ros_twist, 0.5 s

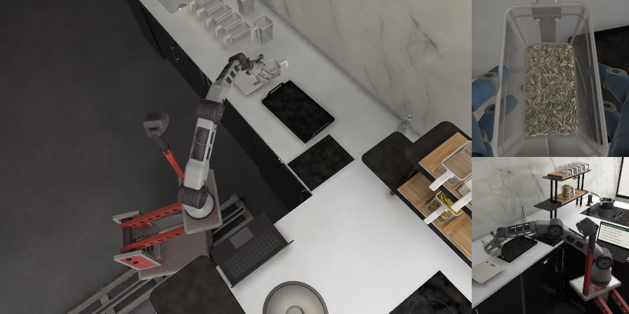R 819 667 1055, 62 18 -77, 28 -96 0, 80, tips 18 -49 147, 18 46 147, -18 45 147, -18 -47 147. Base. Camera 585 -688 2701, -2 46 -89, 98 -18 -12

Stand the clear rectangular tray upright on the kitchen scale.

twist: {linear: {x: 0.000, y: 0.000, z: 0.000}, angular: {x: 0.00, y: 0.00, z: 0.00}}
gripper: {position: 0.065}
thumb: {thumb_x: 0.000, thumb_y: 0.000, thumb_z: 0.000}
index: {index_x: 0.000, index_y: 0.000, index_z: 0.000}
middle: {middle_x: 0.000, middle_y: 0.000, middle_z: 0.000}
ring: {ring_x: 0.000, ring_y: 0.000, ring_z: 0.000}
cmd_vel: {linear: {x: 0.000, y: 0.000}, angular: {z: 0.288}}
